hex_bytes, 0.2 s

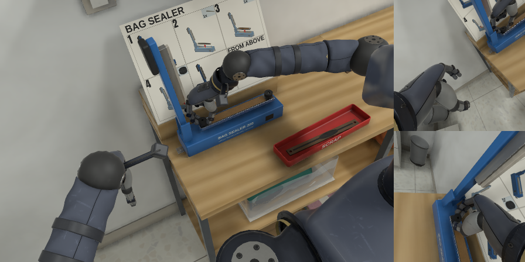R -72 721 685, 0 100 0, -96 0 26, 19, tips 15 31 124, 24 66 125, 6 65 124, -10 40 61, -21 40 55. L -236 627 412, 0 100 0, 41 0 -91, 70, tips 15 -5 124, 24 -89 125, 7 -89 125, -10 -40 66, -21 -39 60. Base. Camera 810, -9 74 66, 99 12 0

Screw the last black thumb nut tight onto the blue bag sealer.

80C7FC80A81D804B6AF538008008007FD7EC8038017EC8008018007E37FA7FE7EB800800800800800800464800800800800800800800800800800800800800800800800800800
